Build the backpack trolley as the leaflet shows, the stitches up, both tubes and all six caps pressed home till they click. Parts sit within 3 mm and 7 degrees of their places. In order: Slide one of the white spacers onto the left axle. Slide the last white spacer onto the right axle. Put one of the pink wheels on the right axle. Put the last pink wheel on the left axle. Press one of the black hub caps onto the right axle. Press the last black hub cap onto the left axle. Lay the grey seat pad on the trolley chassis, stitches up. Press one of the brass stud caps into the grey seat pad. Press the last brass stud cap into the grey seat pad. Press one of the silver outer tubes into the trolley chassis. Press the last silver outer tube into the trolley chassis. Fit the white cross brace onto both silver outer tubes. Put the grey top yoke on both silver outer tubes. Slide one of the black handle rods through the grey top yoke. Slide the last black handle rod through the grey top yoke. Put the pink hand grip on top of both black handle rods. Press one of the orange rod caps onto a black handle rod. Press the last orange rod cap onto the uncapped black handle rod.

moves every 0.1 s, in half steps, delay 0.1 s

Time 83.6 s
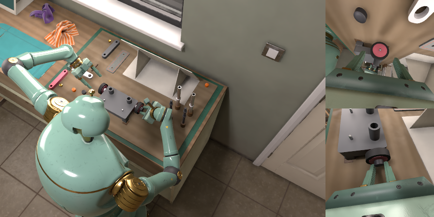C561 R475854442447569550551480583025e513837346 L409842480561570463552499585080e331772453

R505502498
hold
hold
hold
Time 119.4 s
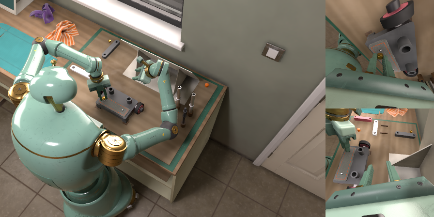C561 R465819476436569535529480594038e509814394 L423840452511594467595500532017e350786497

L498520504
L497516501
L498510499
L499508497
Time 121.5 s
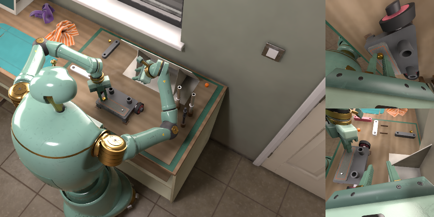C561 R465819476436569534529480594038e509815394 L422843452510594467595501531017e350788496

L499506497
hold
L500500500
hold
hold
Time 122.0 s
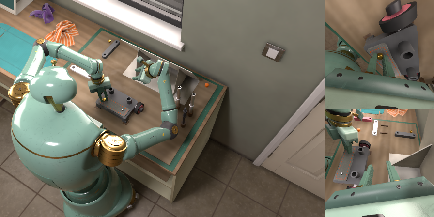C561 R465819476436569534529480594038e509814394 L423844452510594467595500531017e351788496

L498502499
L500506500
L500510500
L500512500
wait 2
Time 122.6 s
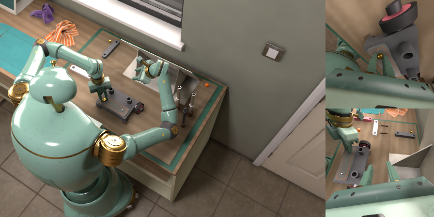C561 R465818476436569535529480594038e509814394 L423845452511594467595500531017e351789496

hold
L499508502
L499502502
L499498502
L499496502
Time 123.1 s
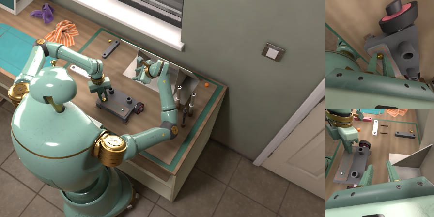C561 R465819476436569535529480594038e509815394 L423845452511594467595500531017e350789496

L498494499
L498492499
hold
hold
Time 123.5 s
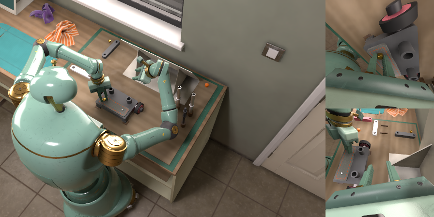C561 R465819476436569534529480594038e509814394 L422844452510594467595501531017e351788496

L500496500
hold
L500498500
L501500498501500498515
L499500497501500498513
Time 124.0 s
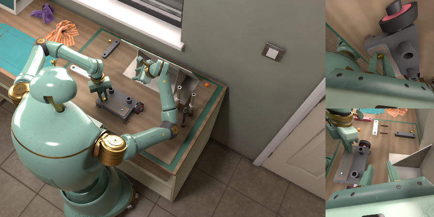C561 R465819476436569534529480594038e509814394 L422844453510594467595501531017e351788496

hold
hold
R500496500 L500496500
R500478500 L500484500
R501460498 L499468502
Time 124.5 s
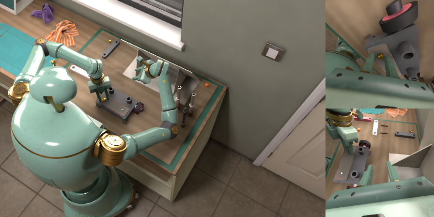C561 R465818476436569534529480594038e510814394 L423844452511594467595500531030e350788496

R501450498 L499450506503498495500
R499454497 L503440512507494490510
R498470499 L505440527513492482500
L506444536518490475500
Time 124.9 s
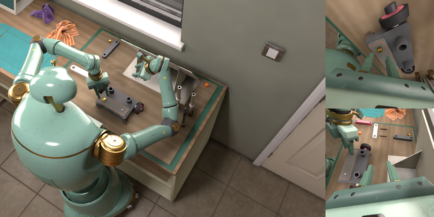C561 R465809476437569535529480594038e511809397 L423833455516594471594494533040e347781497

L507446543520486472500
L506446545517484473500
R499498497 L503444546511478476500
L500446544505468480500
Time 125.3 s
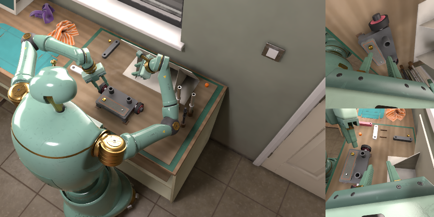C561 R465808476436569534529480594038e511809397 L424822464537592486587472541040e336777496

L499448541495458487500
L499450539485450493500
L499450539476440500500
L498450539468434503500
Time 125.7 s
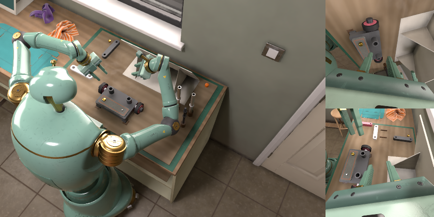C561 R465808476436569535529480594038e511809397 L424812472547588495567469568040e330772495

L497448536465432504500
L497450536463430503500
L497452536463430503500
L496454538463430503500
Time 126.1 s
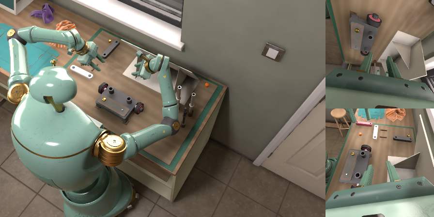C561 R465808476436569535529480594038e511809397 L424802479547588496531488594040e328767493

L496456542463430503500
L496462547463430505500
L495470553463430505500
L497478560463430503500e499476493
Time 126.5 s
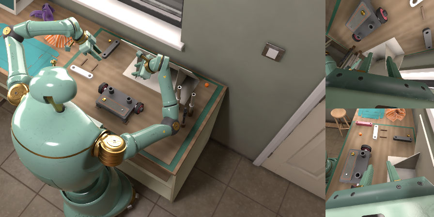C561 R465808476436569535529480594038e511809397 L423792489547588496474518595040e327759492

Re495504502 L496488571465430504500
L495494579465430504500
L495498582465430504500
L495498583465430504500
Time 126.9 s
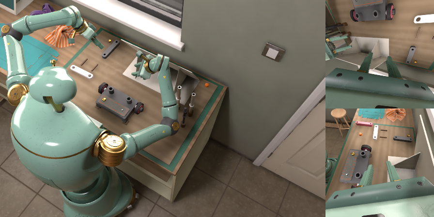C561 R465808476436569534529480594038e510809397 L423790504547588496432539562040e328757491

L493496583465430504500
L494496581464430501500
L497502578466430502500
L497508573465430504500
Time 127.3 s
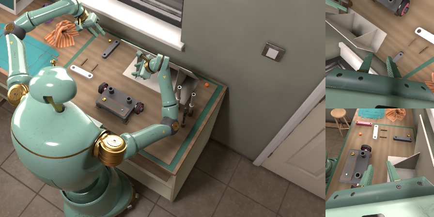C561 R465808476436569535529480594038e510809397 L422789522547588496412547510040e333755492

L496518566465430504500
L495528559465430504500
L494540552465430504500
L494550546463430503500e520530509
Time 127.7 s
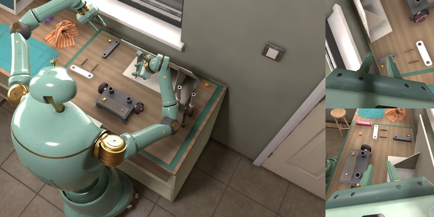C561 R465808476436569535529480594038e510809397 L421794536546589497420539454040e340756493

L497560540463430503500e520542514
L497566540465430504500e519542511
L498564539465430504500e523536508
L497564536465430504500
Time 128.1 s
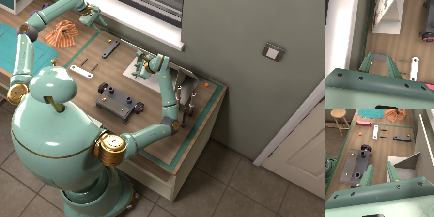C561 R465808476436569535529480594038e510809397 L420807546546589496454519413040e345764496

L499564537466432502500
L498564539470436499500
L498562539478444494500
L499560539485452489500
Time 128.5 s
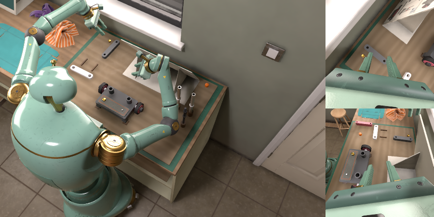C561 R465808476436569534529480594038e510809397 L419820554547588496500496400040e350771497

L500560542495462482500
L504560544504472478500
L504558544514480474500
L504556544520486470500
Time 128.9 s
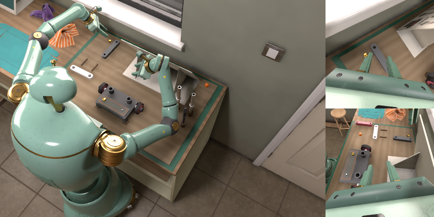C561 R465808476436569534529480594038e510809397 L419833563558581507524491403040e348781497

L501548540521490472500e480564495
L501542536520492476500e490564493
L502530525515494483500e496548494
L500518515509496489500e498530495
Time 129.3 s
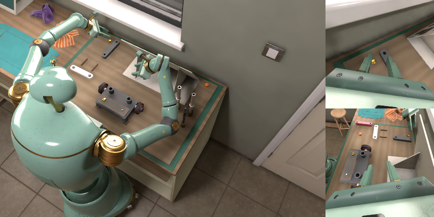C561 R465808476436569534529480594038e510809397 L419843570569569520530498405040e347791496

Le499514497
L499500502
hold
hold
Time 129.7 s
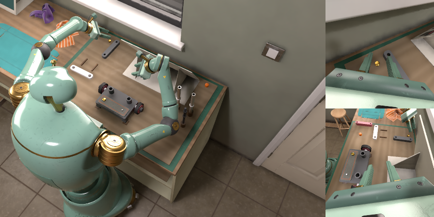C561 R465808476436569535529480594038e510809397 L419845572572565524531500405040e347795495

L501508498
L501518498
L503532499
L503540499
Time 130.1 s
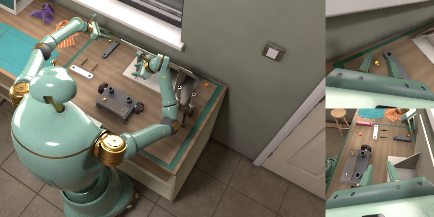C561 R465808476436569534529480594038e510809397 L419848572572565524531500405040e349797495

L503540499
L500532500
L500522500501498498500e517522492
L501516498e511518494
